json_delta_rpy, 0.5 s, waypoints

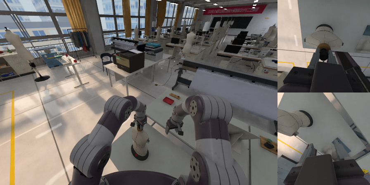R 405 -235 521, 0 0 -100, 22 -98 0, 68. L 456 2 493, 0 1 -100, -73 -69 -1, 28. Base. Camera 30 1 1176, 79 2 -61, 3 -100 0

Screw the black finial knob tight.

{"right": {"position": {"x": -0.2, "y": -0.3, "z": 0.0}}, "left": {"position": {"x": -0.5, "y": -0.1, "z": 0.8}, "rotation": {"roll": -0.1, "pitch": 0.1, "yaw": -45.2}, "grip": 0.28}, "base": {"forward": -0.3, "left": -0.1, "turn_left": 0.1}}
